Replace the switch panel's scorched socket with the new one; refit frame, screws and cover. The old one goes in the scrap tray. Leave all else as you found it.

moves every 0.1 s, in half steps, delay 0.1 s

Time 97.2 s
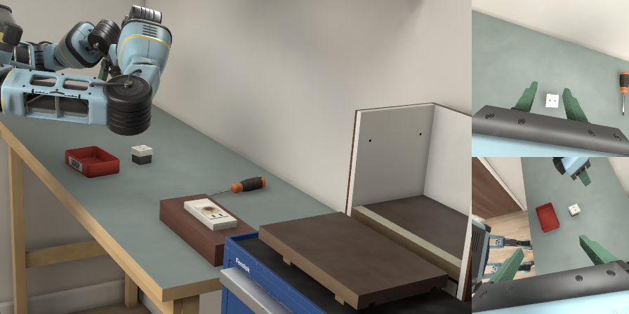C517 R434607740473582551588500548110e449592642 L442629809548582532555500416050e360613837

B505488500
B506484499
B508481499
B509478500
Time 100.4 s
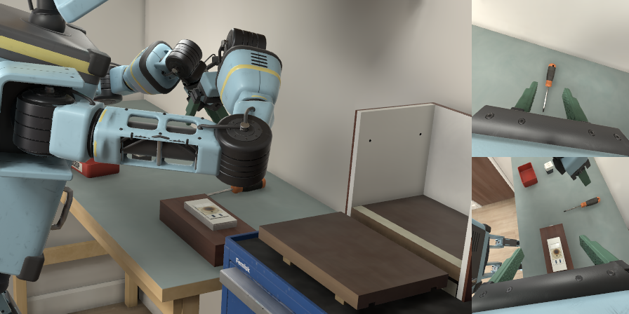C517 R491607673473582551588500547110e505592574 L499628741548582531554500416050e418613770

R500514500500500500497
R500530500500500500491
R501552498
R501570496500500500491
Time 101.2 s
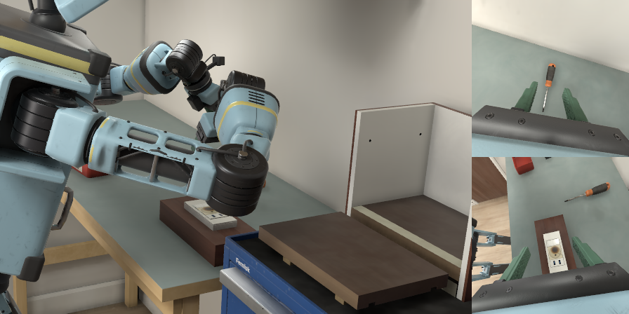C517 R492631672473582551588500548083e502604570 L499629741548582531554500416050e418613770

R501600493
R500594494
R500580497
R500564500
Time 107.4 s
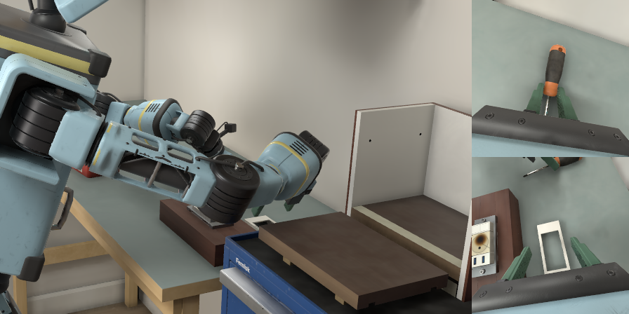C517 R527661679473582551588500548078e499615587 L509673745549582531554500416027e413629763

R509478484 L500470500
R517460472 L500444500
R517448462502500501503 L498424496e511468515
R511432454503500503500 L498408485500508497500
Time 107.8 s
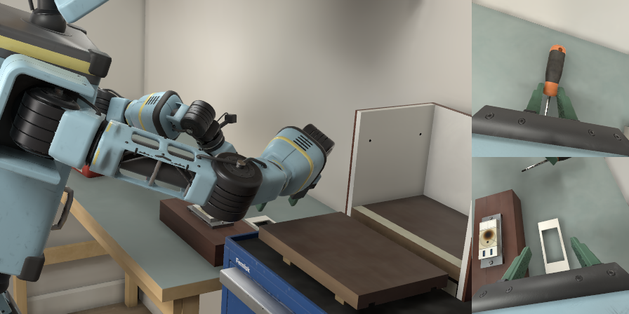C517 R530655675473582551588500548078e500613584 L509664745549582531554499416027e414627764

R499420449507500504489 L498404466498520493500
R480412450512500508500 L496418441498538487500
R463414454516498512483 L494438418496550483500
R452414458521498513500e492490427 L495454405496556480500
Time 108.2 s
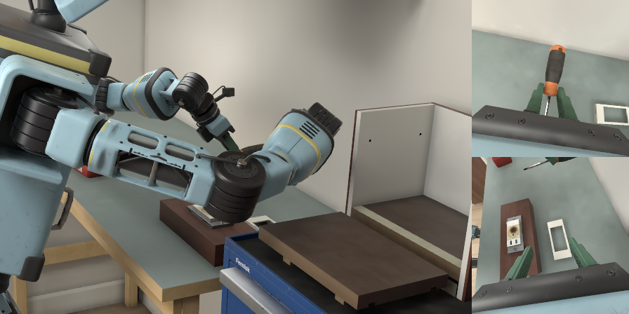C517 R528637664470577556588500547064e502608572 L508646735559579518535495407027e414621768

R446414461521500513494 L495464403494560479500
R445416460521500513500 L492468400494560479500
R446420461521498513496 L488470402494560479500
R454428465519498511500 L487468399494560479500
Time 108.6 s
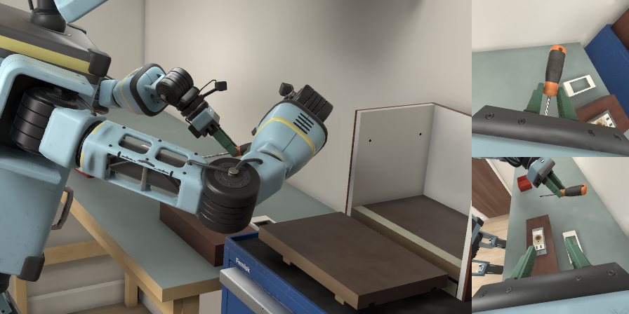C517 R516619656464565567588500547054e499606557 L506638714571569487491490401027e410620770

R461442471515500510500 L487466399493560481500e504494501
R473460479510500506500 L485468399493560481500e513492501
R485474487507500504500 L482468402494558479500e518494497
R491488495 L481468404494558479500
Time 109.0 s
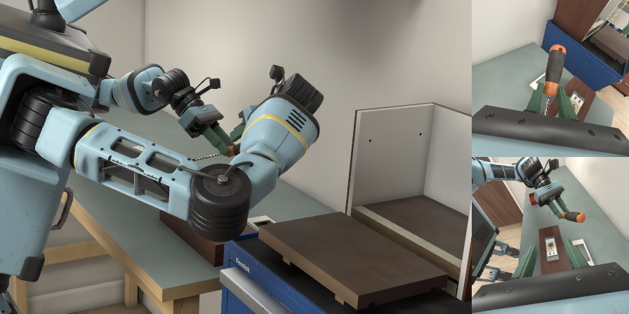C517 R509608650461556573588500548054e496606548 L502631693567557453448491415027e411619770

R496494499502498501503 L481468406496558480500
R500500500 L485474420496550483500
R503502500500500500495 L486480434495540488500
R500500500 L490484454497528492500
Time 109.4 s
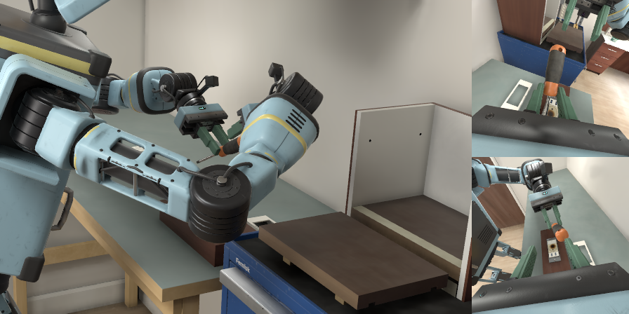C517 R508607650460555573588500548057e496606547 L498625674550547427419497442027e418619768

L492490472498518493500
L496494486
hold
L500500500500502500500
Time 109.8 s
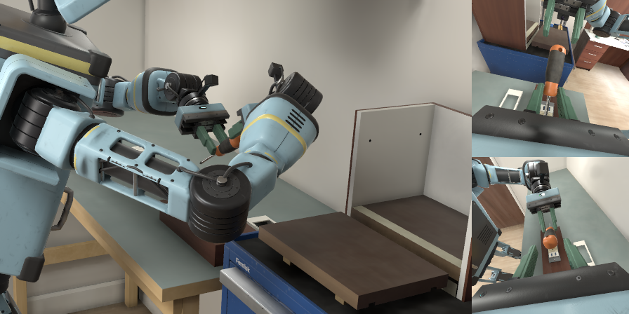C517 R508607650460555574588500548052e496606547 L497623668544544421413500452027e421620765

hold
L500500500500500500500
hold
hold
R496506507
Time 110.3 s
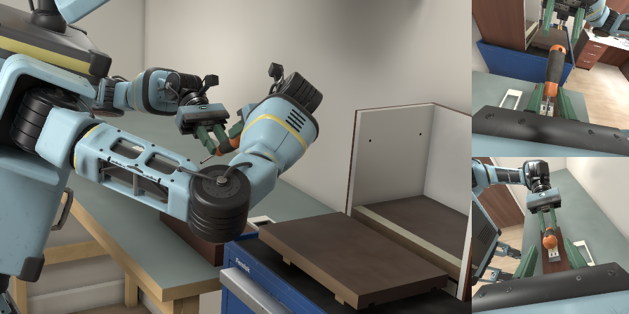C517 R508607650460555574588500548052e496606547 L497623668543544421412500452027e422620765

R490512518
R482522530
R476530540
R473536546
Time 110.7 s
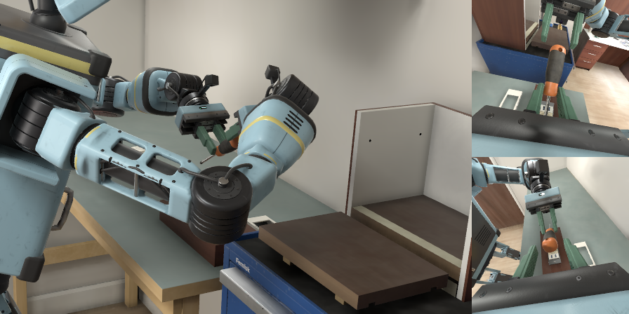C517 R507608652460555574588500548052e496608549 L497623668543544421412500452027e422620765

R473534546498500499500
R479530540
R484524531500500500500
R486518522
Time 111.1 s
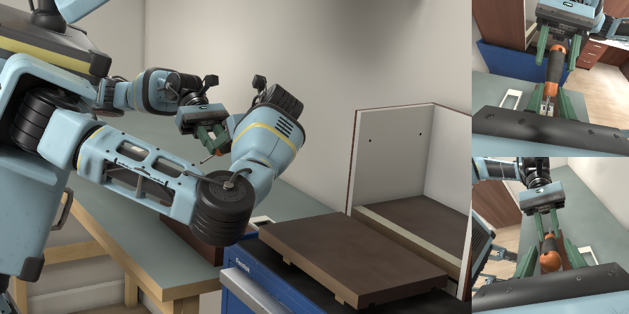C517 R501616663460555573588500548052e497611554 L497623668543544421412500452027e422620765

R490512515
R495506509
hold
hold
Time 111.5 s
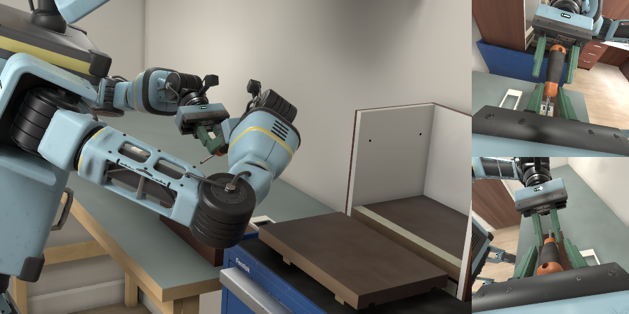C517 R499619666460555573588500548052e497613557 L497623668543544421412500452027e422620765

R501500498500500500460
R500500500500500500460
R500498500500500500460
R500498500500500500462
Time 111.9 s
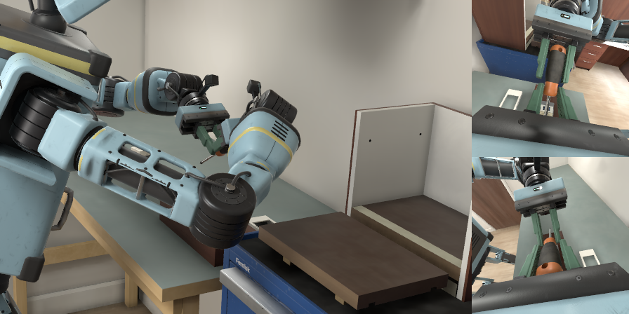C517 R499619666460555573588500548033e497613557 L497623669543544421412500452027e422620765

hold
hold
R500500500
hold
hold
L500500500500500500524
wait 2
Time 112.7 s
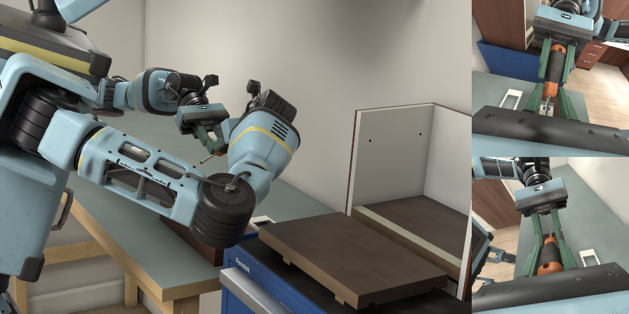C517 R499619666460555573588500548033e497613557 L497623668543544421412500452036e422620765

hold
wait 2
L496498505
L492492515
L484484531
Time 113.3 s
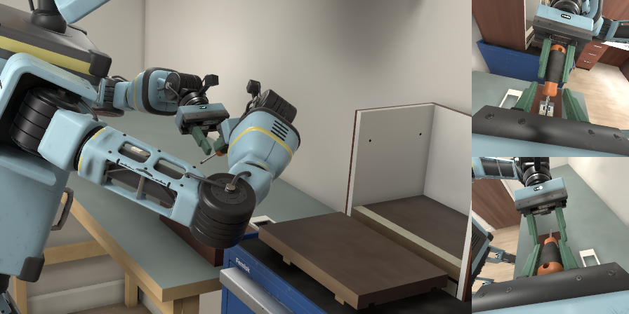C517 R499619666460555573588500548033e497613557 L497623669543544421412500452051e421620765

L476474548
R500500500497504503500 L493478563
R501500498491510508500 L530494572
R503502497480518514500 L561514570502500501503
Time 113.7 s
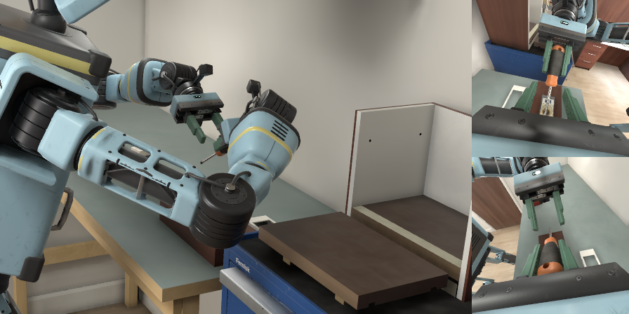C517 R498619666460555573588501547033e497613557 L494618679544544421412500452051e414616770

R503502497470526522500 L575530563503500503500
R501502496462536528500 L573550553510500506490
R498504493454544534500e513454506 L562574541519500511500
R499504492452550537500 L550590525526500512491
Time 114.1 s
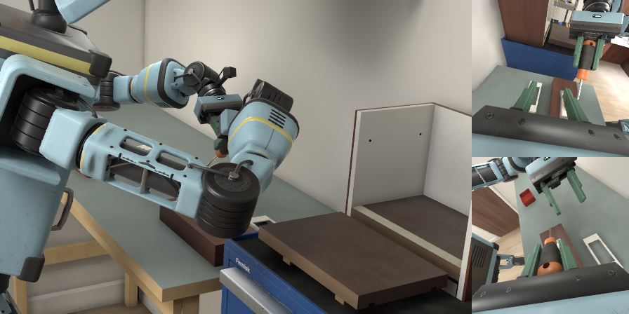C517 R499620666465564568593523527033e499608557 L509625692542548423412500452045e418617768

R501502493451556535500 L539602513531500516500
R501504493451560532500 L529602507532498518496
R499502492454562529500 L523586504528498514500
R499502492455564527500 L516566503522500511500
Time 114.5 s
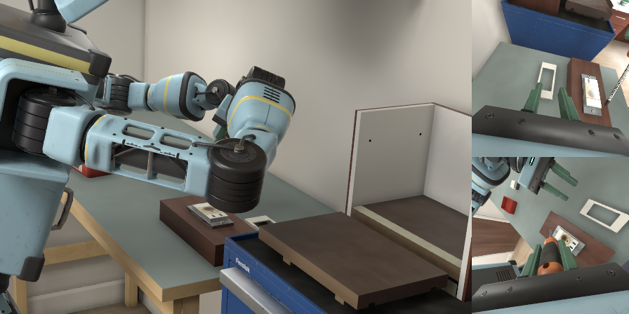C517 R499621664470577557587547483033e502597560 L517643696536565433412499453032e428618762

R499502492458568524500 L510544504515500508500
R502502491459570520500 L507524504509498505500
R499500492460570518500
R499500492460572515500 L500500500501500498503
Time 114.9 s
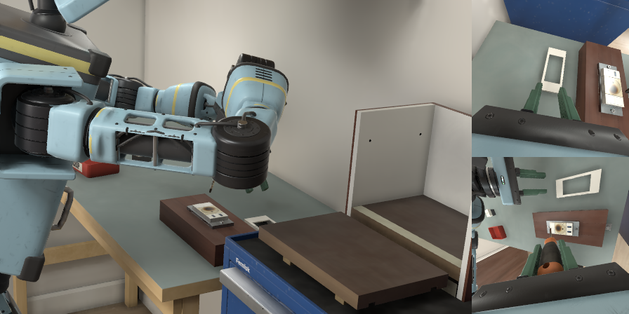C517 R499622662480589540550545426033e504589565 L520656697531576443412500452032e432618758

R499500492464574511500
R502500491467576508500e500456527 L500500500500500500497
R501500490466576505500
R501500490469576502500
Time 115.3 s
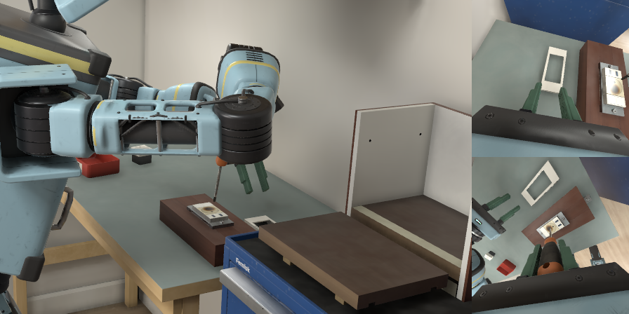C517 R499622660489597523497523403033e504580571 L520656697531577444412500452030e432618758

R501500490473576498500
R501500493476570495500
R501500493480558496500
R501508496487540497500
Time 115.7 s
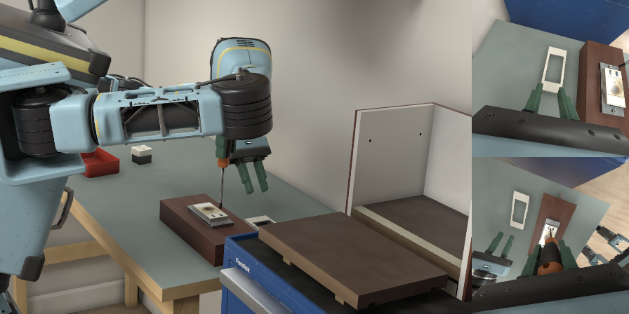C517 R499622658498600506446504416033e504573578 L520656696531577444412500452030e432618758

R500520497494520498500
R500520500
hold
hold
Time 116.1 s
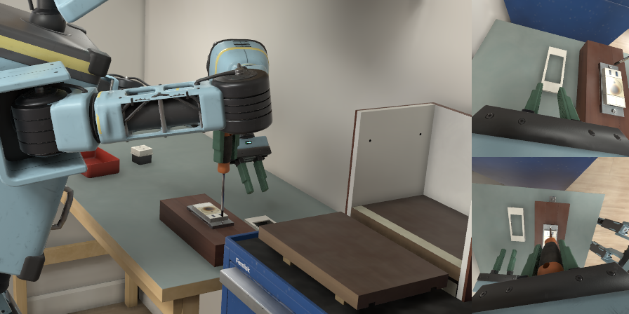C517 R499624657500600500431500428033e504573581 L520656696531577444412500452030e432618758

hold
R500506497
R498512496
R500516497
R500516500500496500500
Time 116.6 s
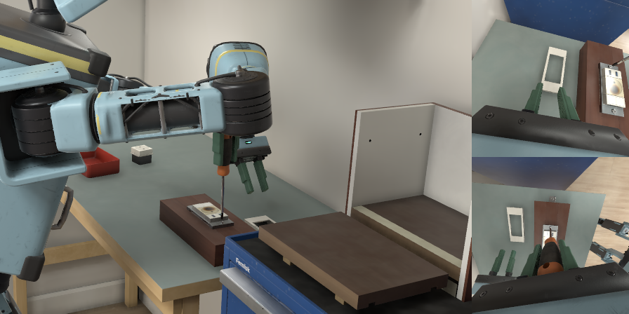C517 R499626657500600500431500428033e504573580 L520656696531577444412500452030e432618758

R500510500500470500500
R500508500499438502500
R500508500499410502500
R499508502499392502500
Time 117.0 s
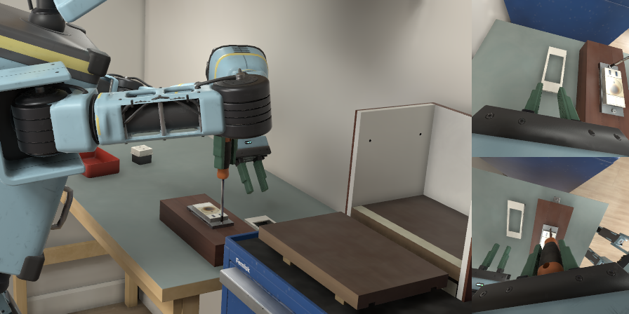C517 R499628657501600500443500418033e504575580 L520656697531577444412500452030e432618758

R499508502499386502500e502506501
R499508502499384502500
R497508500499382502500
R497506500500380500500
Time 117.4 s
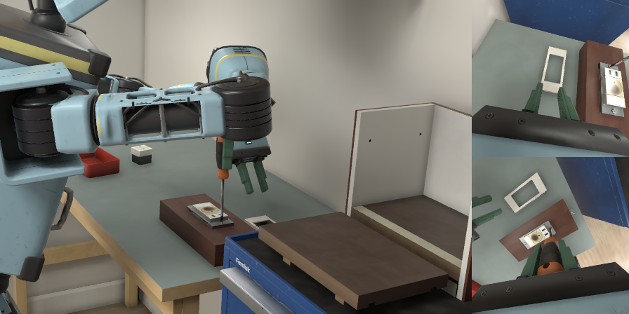C517 R499628658500600500528500404033e504576581 L520656696531577444412500452030e433618758

R497506500500380503500
R497506500500380503500
R496506499499378502500
R496506499499378502500e500506500
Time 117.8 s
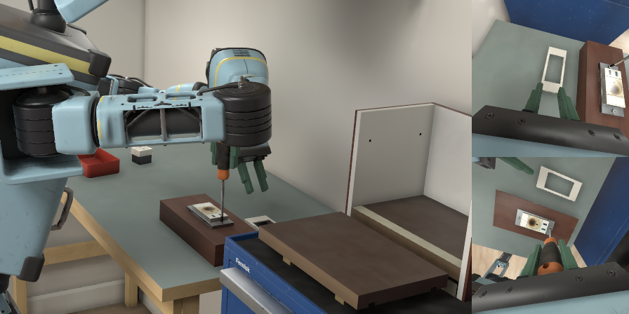C517 R499628658501600500592499461033e505578581 L520656696531577444412500452030e433618758

R498506499499380502500
R498506499499380502500
R497504497499380502500 L500502500
R497504497499382502500
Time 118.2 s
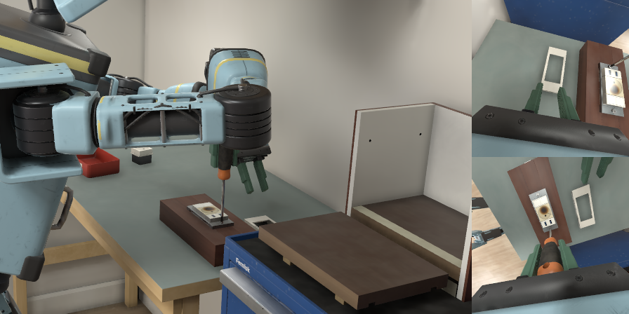C517 R499628658501600500588499548033e505580581 L520656696531577444412500452030e432618758

R498504499497384503500
R500504497497384503500
R500504497499384502500e501502498
R498504496499386502500 Le500494503
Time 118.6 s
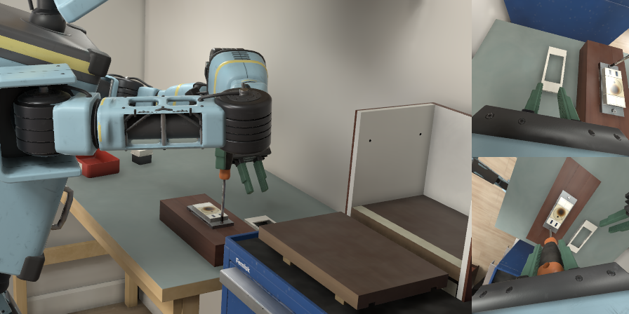C517 R498628658500600500521500598033e505581581 L520656697531577444412500452030e432618758

R500504497499386502500
R500504497499384502500
R500504497499392502500
R500504497499406502500
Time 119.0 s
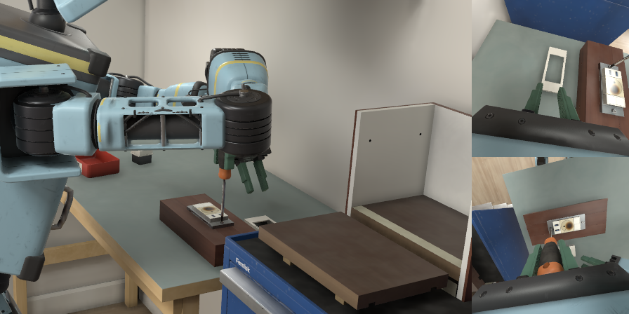C517 R498628657500600500440500580033e505582581 L520656697531577444412500452030e432617758

R500504497499432502500
R498504499499468502500
hold
R498506499497498500500
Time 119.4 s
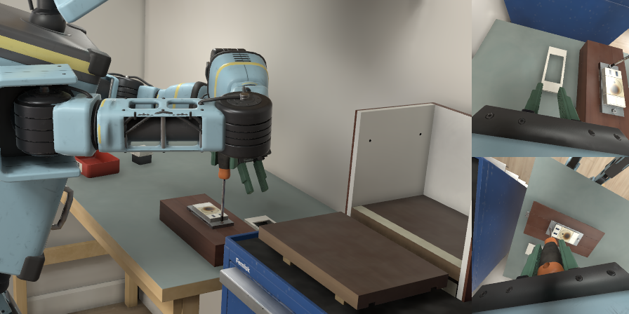C517 R499628657500600501409500542033e505583580 L520656697531577444412500452030e433617758

hold
R498506499499500502500
R500502497499514502500
R500496500499544502500
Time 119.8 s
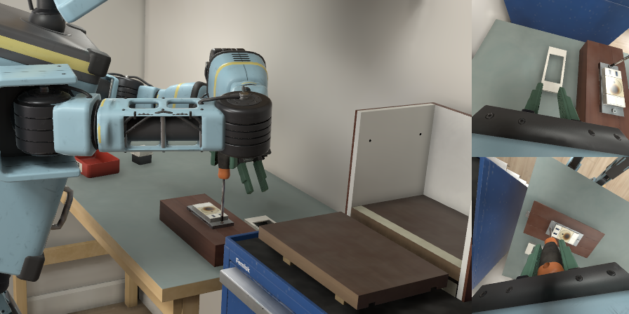C517 R498628657501600500409500541033e505583581 L520656697531577444412500452030e433617758

R500492500499576502500e499470502
R497492500499598502500e497456500
R497494500500610500500e497470500
R499498502500614500500
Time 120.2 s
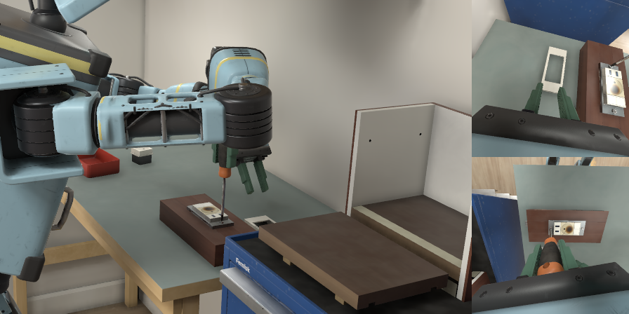C517 R498627657500600500440500580033e505578581 L520656697531577444412500452030e433617758

R500500503500614500500
R500500503500612500500
R500498503500614500500
R502500501500616500500e497484500
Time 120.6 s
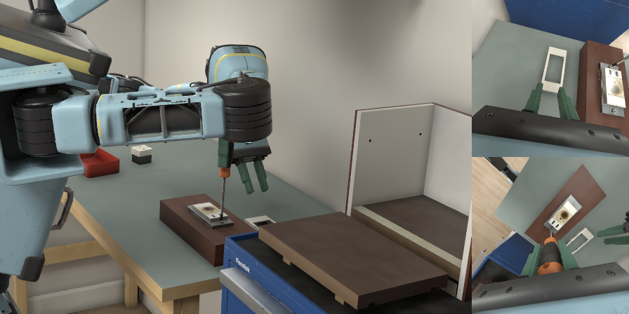C517 R498627658500600500520500598033e504576581 L520656697531577444412500452030e433617758

R502500501500618500500
R502500501501618498500
R500500500500620500500
R502498501500620500500
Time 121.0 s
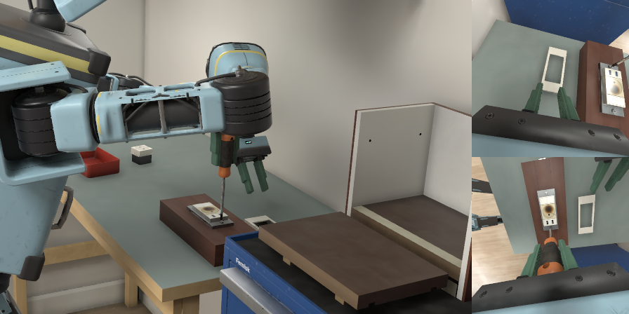C517 R499626658500600500583500556033e504573581 L520656697531577444412500452030e432617758

R502500501500620500500e497482503
R501500498498620499500
R501498498498620499500
R501500498500620500500
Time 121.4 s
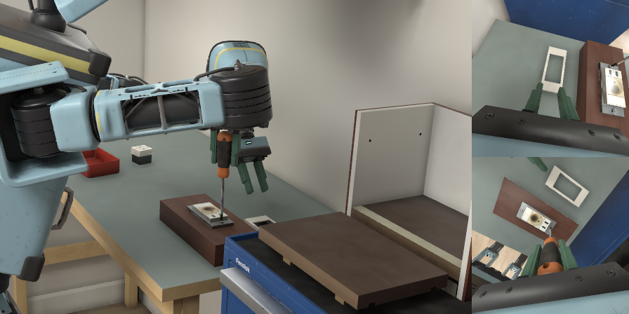C517 R499627658500600500596500471033e504570581 L520656696531577444412500452030e433617758

R501502498500620500500
R501500498500620500500e496480499
R500498500500620500500
R500498497500618500500
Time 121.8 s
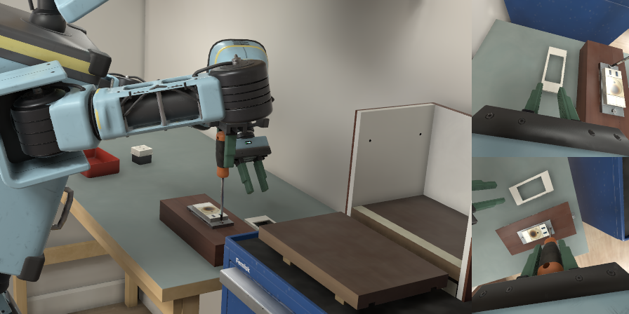C517 R499627657500600500525500403033e503567581 L520656697531577444412500452030e433617758

R500502497500614500500
R500508497500600500500
R500512500500570500500
R500510500500508500500
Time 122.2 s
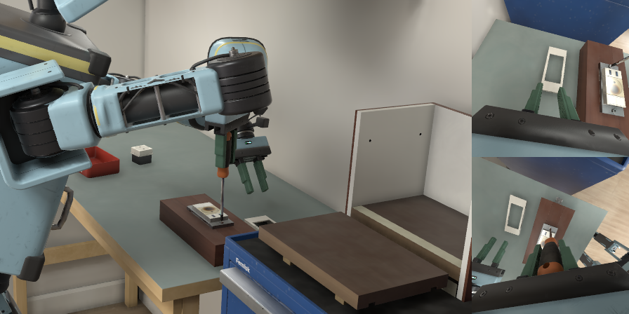C517 R499627657500600500446500416033e502565580 L520656697531577444412500452030e433617758

R500506500499448502500
R500506500499408502500
R499506502499386502500e503512503
R499506502499380502500
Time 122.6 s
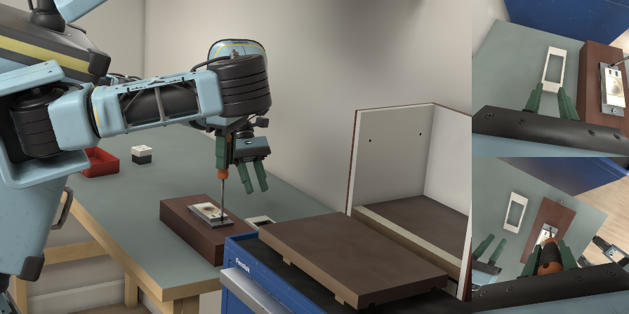C517 R499628657500600500468500405033e503566581 L520656697531577444412500452030e432617758

R497506500499378502500
R497506500499376502500
R498506499500376503500
R498506499500378503500e503514500
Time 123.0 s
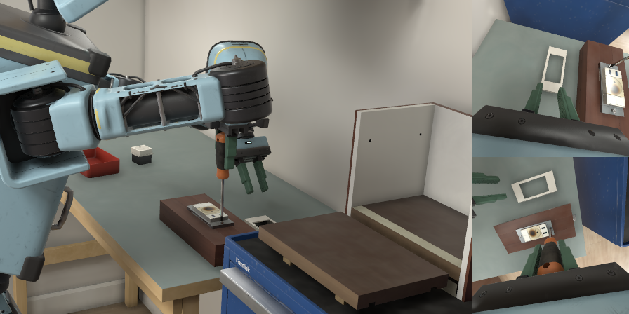C517 R499628658501600500554499416033e503569581 L520656697531577444412500452030e433617758

R497506500499378502500
R497506500499378502500
R497506500499378502500
R497506497500378503500
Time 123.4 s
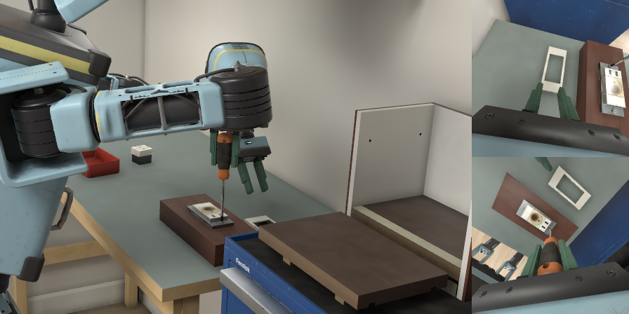C517 R499628658501600500599499489033e504572581 L520656697531577444412500452030e433617758

R497504497500378503500e501512498
R497504497499378502500
R498504499499378502500
R500504497499380502500
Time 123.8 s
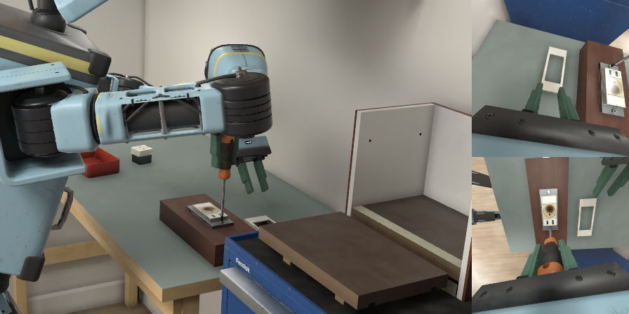C517 R499628658501600500570499571033e504574581 L520656697531577444412500452030e433617758

R500504497499382502500
R500504497499384502500e501508498
R500504497499384502500
R500504497499384502500
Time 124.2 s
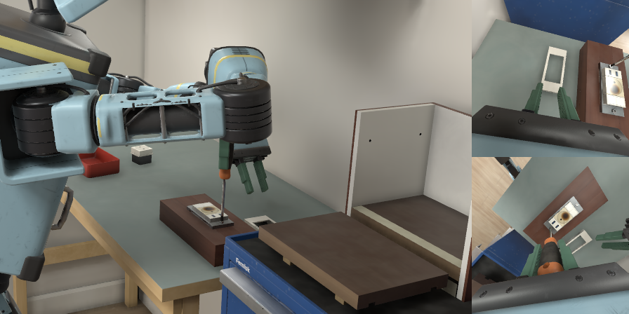C517 R498628658501600500491500600033e504576581 L520656696531577444412500452030e433617758

R500504497499384502500
R501504498499396502500e501506498
R501504498499414502500
R501504498499446502500
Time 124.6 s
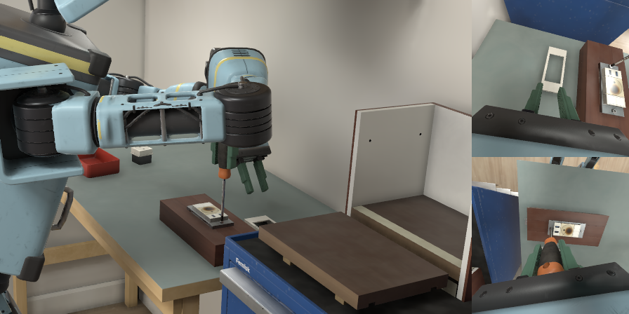C517 R498627657500600500421500561033e505578580 L520656697531577444412500452030e433617758

R500504497499476502500
hold
hold
R500498500499532502500
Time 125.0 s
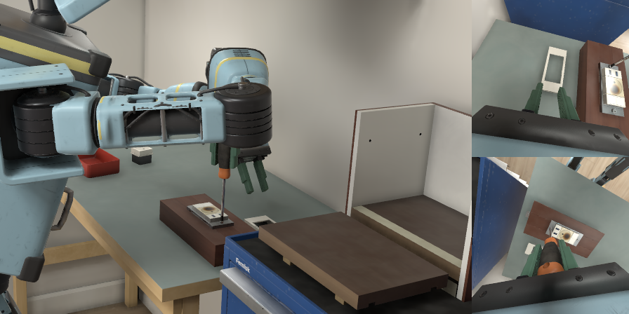C517 R499627657500600500409500541033e505578580 L520656697531577444412500452030e433617758

R500494500499566502500
R497492500500590500500
R497496500500606500500e497486500
R499498502500612500500
